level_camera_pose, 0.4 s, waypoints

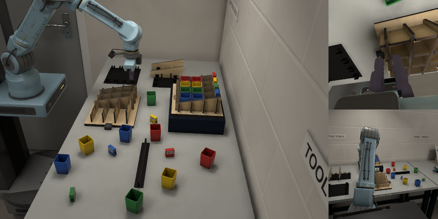R -129 607 1193, -1 100 0, -6 0 -100, 15. Base. Camera 731, 1 55 83, 100 -2 0
R468652548499600500494500400015 B500500500

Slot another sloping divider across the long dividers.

R491655581500600500494500400015
